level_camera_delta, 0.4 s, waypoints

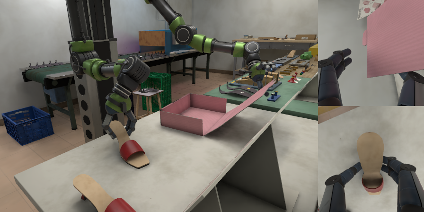R -153 354 707, -6 100 8, 81 0 59, 37, tips 0 -27 144, 12 26 146, -12 28 146. L 438 224 870, -3 11 -99, 1 99 11, 91, tips 0 55 146, 12 -53 147, -12 -53 147. Base. Camera 1213, -1 34 94, 100 4 0

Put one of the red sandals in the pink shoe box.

R509455505500478500482t500522492i500486496m500481495 L500500501500500500499t500499500i500499500m500500500 B500500500
